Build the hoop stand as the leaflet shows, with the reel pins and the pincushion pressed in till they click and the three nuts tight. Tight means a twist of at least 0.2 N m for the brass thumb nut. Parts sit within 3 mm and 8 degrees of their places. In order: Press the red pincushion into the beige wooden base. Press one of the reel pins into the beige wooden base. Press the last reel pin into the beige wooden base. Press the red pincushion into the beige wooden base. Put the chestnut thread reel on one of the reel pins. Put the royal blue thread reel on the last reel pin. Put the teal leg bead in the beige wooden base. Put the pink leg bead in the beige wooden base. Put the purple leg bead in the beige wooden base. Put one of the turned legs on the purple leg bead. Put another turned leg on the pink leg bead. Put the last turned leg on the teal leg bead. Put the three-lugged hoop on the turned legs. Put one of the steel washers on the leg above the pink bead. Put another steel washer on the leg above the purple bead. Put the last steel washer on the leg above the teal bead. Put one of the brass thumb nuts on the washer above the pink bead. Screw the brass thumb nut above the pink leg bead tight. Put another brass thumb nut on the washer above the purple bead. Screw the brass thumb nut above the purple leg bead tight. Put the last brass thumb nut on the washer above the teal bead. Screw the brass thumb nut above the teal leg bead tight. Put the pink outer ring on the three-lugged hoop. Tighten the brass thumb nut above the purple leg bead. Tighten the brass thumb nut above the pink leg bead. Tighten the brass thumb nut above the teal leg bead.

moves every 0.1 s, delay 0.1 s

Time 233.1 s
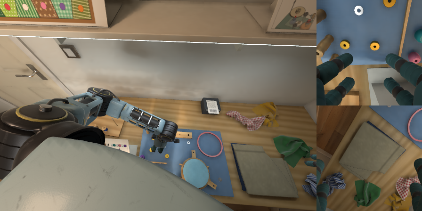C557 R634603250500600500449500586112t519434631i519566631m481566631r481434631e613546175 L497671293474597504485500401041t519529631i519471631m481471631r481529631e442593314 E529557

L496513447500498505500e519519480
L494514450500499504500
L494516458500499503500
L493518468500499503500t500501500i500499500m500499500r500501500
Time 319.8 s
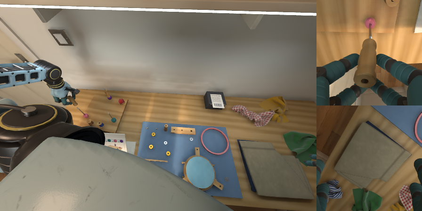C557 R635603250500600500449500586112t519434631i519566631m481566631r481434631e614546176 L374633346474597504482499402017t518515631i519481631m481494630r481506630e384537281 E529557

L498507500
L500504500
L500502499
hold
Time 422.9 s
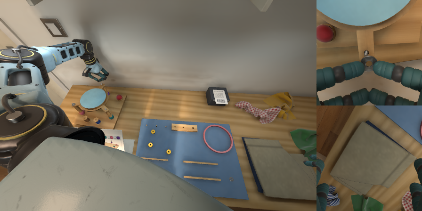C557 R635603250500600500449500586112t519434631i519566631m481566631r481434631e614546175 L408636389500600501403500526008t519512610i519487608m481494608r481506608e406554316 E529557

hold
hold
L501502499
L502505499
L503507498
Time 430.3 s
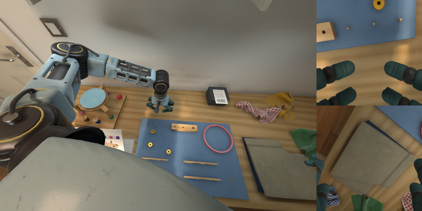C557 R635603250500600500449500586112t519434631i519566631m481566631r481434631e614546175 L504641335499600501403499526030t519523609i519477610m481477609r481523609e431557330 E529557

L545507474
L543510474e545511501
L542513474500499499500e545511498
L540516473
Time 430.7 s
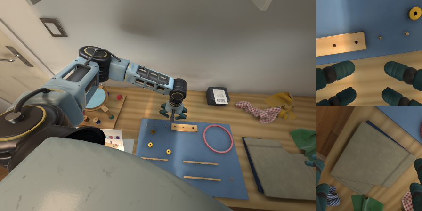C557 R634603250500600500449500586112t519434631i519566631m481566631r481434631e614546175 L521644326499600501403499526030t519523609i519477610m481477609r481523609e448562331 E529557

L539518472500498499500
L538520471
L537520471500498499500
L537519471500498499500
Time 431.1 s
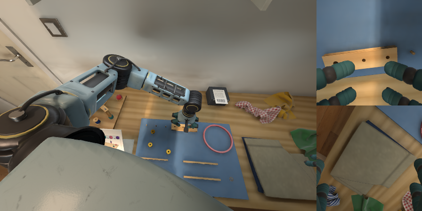C557 R634603250500600500449500586112t519434631i519566631m481566631r481434631e613546175 L535651315499600500403499524030t519523609i519477610m481477609r481523609e463567328 E529557

L536519472501497499500
L535520473e539514476
L530518476501498499500e534511476
L525514480e528509479
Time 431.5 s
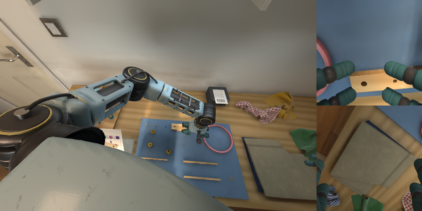C557 R634603250500600500449500586112t519434631i519566631m481566631r481434631e613546175 L548658305499600501402499521030t519523609i519477610m481477609r481523609e478574320 E529557

L517510486500499499500
L511506491500499499500
hold
hold
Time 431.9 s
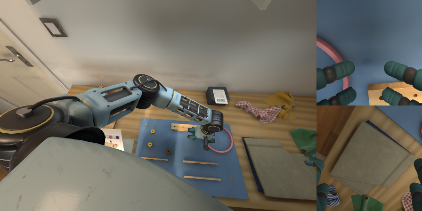C557 R634603250500600500449500586112t519434631i519566631m481566631r481434631e613546176 L555662301499600501402499520030t519523609i519477610m481477609r481523609e486576314 E529557

hold
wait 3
L498500501
hold
hold
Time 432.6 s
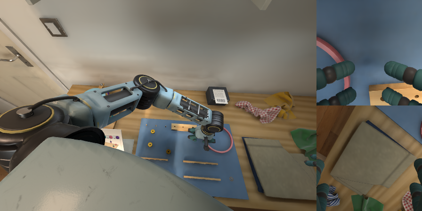C557 R634603250500600500449500586112t519434631i519566631m481566631r481434631e613546176 L555662301500600501402500520030t519523609i519477610m481477609r481523609e486576314 E529557

hold
B500500499
B500498491
B499494477
B498491462
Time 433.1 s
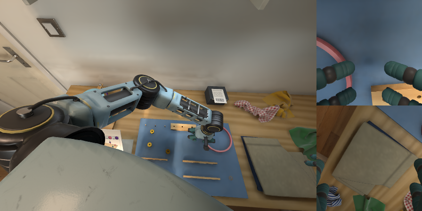C557 R634603250501600500449500586112t519434631i519566631m481566631r481434631e614546176 L555662300500600500402500519030t519523609i519477610m481477609r481523609e486576313 E529557

B497488449
B497485439
B496483433
B496483431
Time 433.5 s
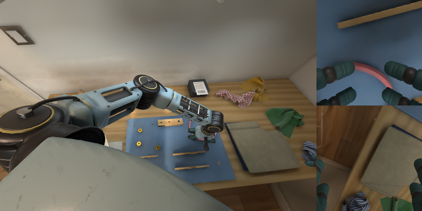C557 R634603250500600500449500586112t519434631i519566631m481566631r481434631e614546179 L555662300500600501402500520030t519523609i519477610m481477609r481523609e483576314 E529557

B496484434
B497486441
B498488451
B498492465
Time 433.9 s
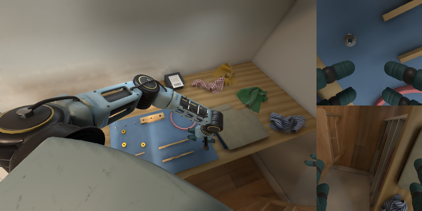C557 R634603250500600501449500586112t519434631i519566631m481566631r481434631e613546179 L555662301500600501402500520030t519523609i519477610m481477609r481523609e483576315 E529557

B499496481
hold
hold
hold
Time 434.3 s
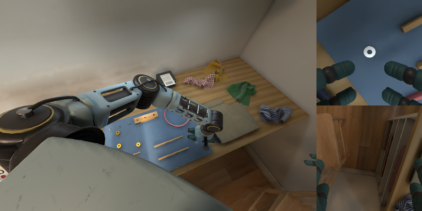C557 R634603250500600501449500586112t519434631i519566631m481566631r481434631e613546176 L555662301500600501402500520030t519523609i519477610m481477609r481523609e486576314 E529557

hold
hold
hold
hold
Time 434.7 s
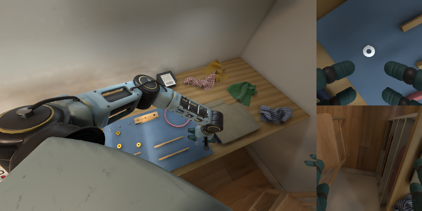C557 R634603250500600500449500586112t519434631i519566631m481566631r481434631e613546176 L555662301500600501402500519030t519523609i519477610m481477609r481523609e486576314 E529557

hold
L499505501
L499510501
L499515501
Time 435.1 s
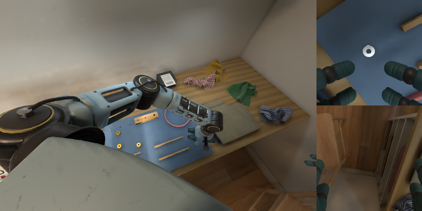C557 R634603250500600500449500586112t519434631i519566631m481566631r481434631e613546175 L555663301500600501402500519030t519523609i519477610m481477609r481523609e486577313 E529557

L499518501
L499519501
L499517501
L498513500
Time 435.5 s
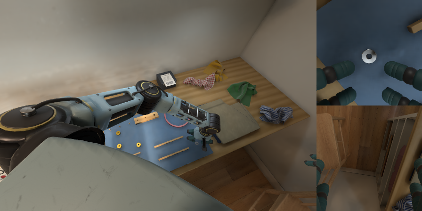C557 R634603250500600500449500586112t519434631i519566631m481566631r481434631e613546176 L555670301500600500402500519030t519523609i519477610m481477609r481523609e487580311 E529557

L498509500
L498505499
hold
hold
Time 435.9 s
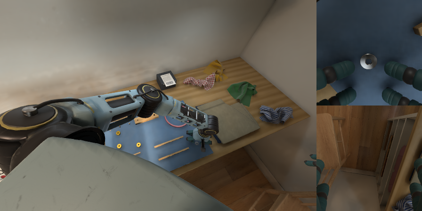C557 R634603250500600500449500586112t519434631i519566631m481566631r481434631e613546176 L555673301500600501402500520030t519523609i519477610m481477609r481523609e488582309 E529557

L499500500
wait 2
L499501499
L500502498
L500503498
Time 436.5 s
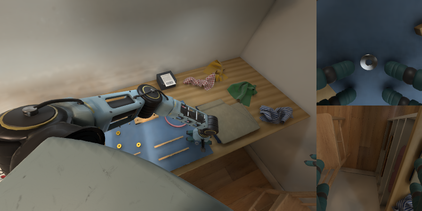C557 R634603250500600500449500586112t519434631i519566631m481566631r481434631e613546176 L555674301500600501402500519030t519523609i519477610m481477609r481523609e488582308 E529557

L500503499
Li500499500
L499502499m500499500
hold
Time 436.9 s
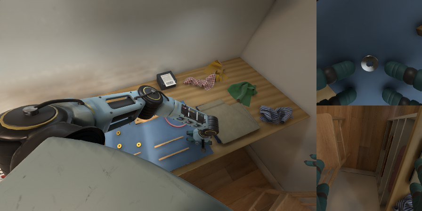C557 R634603250500600500449500586112t519434631i519566631m481566631r481434631e614546176 L556674301500600501402500520030t519524609i519477609m481477609r481523609e489583308 E529557

hold
Li500498500
L499502499t500495500i500504500m500504500r500495500
hold
Lm500505500
Lt500495500i500504500m500504500r500495500
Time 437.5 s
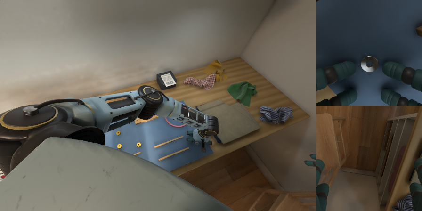C557 R634603250500600500449500586112t519434631i519566631m481566631r481434631e614546176 L556674301500600501402500520025t519520609i519479609m481479609r481521609e489583307 E529557

Li500504501m500504501
Lt500496501i500504501m500504501r500496501
Lt500496501i500504501m500504501r500496501
Lt500495500i500505500m500505500r500495500
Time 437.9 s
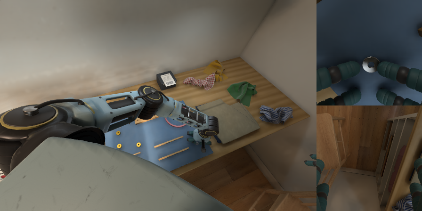C557 R634603250500600500449500586112t519434631i519566631m481566631r481434631e613546176 L556674301500600501402500520016t519516609i519483609m481483609r481516609e489583307 E529557

Lt500495500i500505500m500505500r500495500
Lt500495500i500505500m500505500r500495500
Lt500500501i500500501m500505500r500495500
Lm500505500r500495500
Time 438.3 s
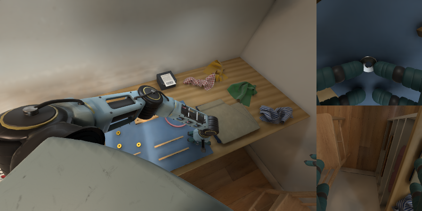C557 R634603250500600500449500586112t519434631i519566631m481566631r481434631e614546176 L556674301500600500402500520009t519512609i519486609m481489609r481511609e489583308 E529557

Lt500500499m500505500r500495500
Li500501500m500500499r500500499
Lt500497499i500503498m500501498r500499498
L498499500t500496499i500504498m500502498r500498498
L498496500m500503498r500497498
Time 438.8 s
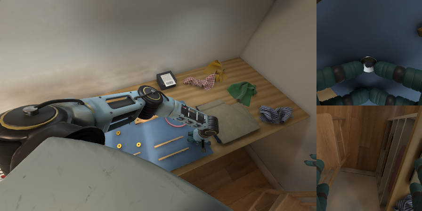C557 R634603250500600500449500586112t519434631i519566631m481566631r481434631e613546176 L556674301500600500402500520009t519512609i519486609m481492608r481507608e489583307 E529557

L499492500
L499489500i500505497
L499488499
L499490500
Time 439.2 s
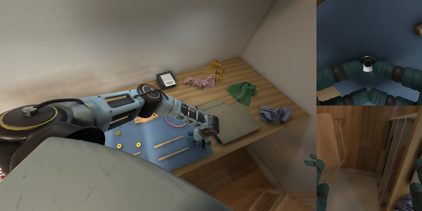C557 R634603250500600500449500586112t519434631i519566631m481566631r481434631e613546176 L555672301500600501402500519009t519511609i519486609m481493608r481506608e488582309 E529557

L499493500
hold
hold
hold
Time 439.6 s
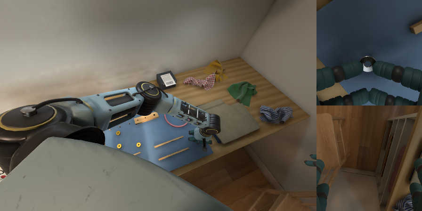C557 R634603250500600500449500586112t519434631i519566631m481566631r481434631e613546176 L555669301500600501402500520009t519511610i519486609m481493608r481506608e488581310 E529557

L499492500
L499485500
L499477500e498487510
L498472499
